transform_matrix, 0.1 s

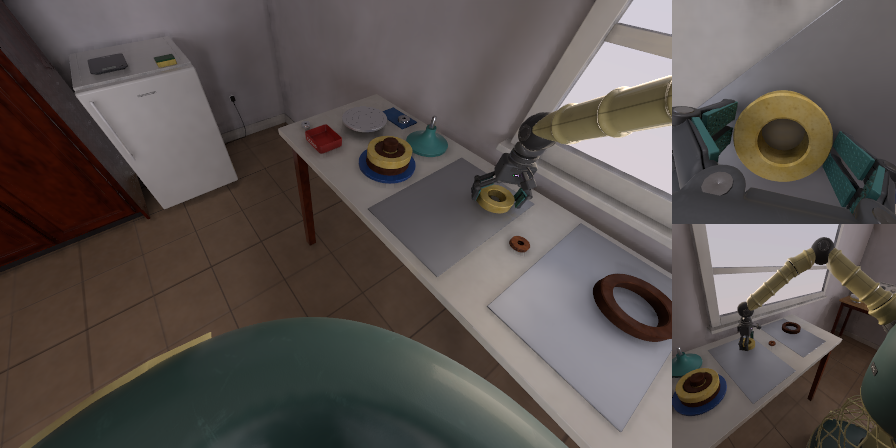R 839 -143 17, 0 0 -100, -20 98 0, 112. Camera 117 34 601, 55 28 -79, 46 -89 0
matrix: -0.980 -0.201 0.001 0.839 -0.201 0.980 0.001 -0.143 -0.001 0.001 -1.000 0.017; gripper: 0.112

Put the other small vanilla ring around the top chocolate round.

matrix: -0.980 -0.200 -0.001 0.839 -0.200 0.980 0.000 -0.144 0.001 0.000 -1.000 0.017; gripper: 0.072
